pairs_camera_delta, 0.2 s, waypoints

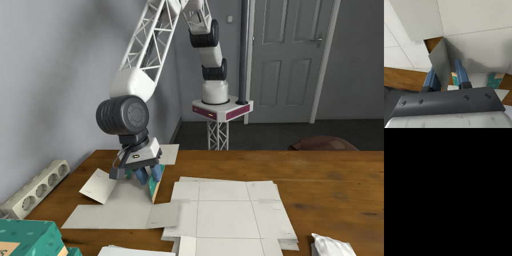R -115 135 552, 28 87 40, -96 22 17, 32. Camera 403, -7 -90 -43

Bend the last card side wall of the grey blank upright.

position x=+0 y=+0 z=+0 rotation rx=+0.0 ry=+0.2 rz=+0.2 grip=+13
